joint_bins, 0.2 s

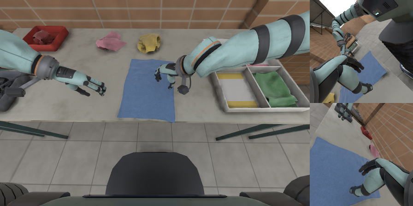R joints 120 62 -104 127 72 -43 73, 468 -40 99, 3 4 -100, 66 75 5, 45, tips 13 11 105, 18 68 105, 3 68 105. L joints 93 102 -81 127 -52 56 99, 396 212 133, 0 -17 -99, -1 98 -17, 44, tips 12 -11 104, 18 -67 105, 3 -67 105. Torso joints 156. Base. Head 0 49. Camera 198 -2 446, 45 0 -89, 0 -100 0

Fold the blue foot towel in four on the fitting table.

126 128 126 122 130 134 120 143 128 128 128 128 128 128 128 128 128 128 121 127 122 126 129 131 139 128 128 128 128 128 128 128 128 128 128 105 143 128 128 128
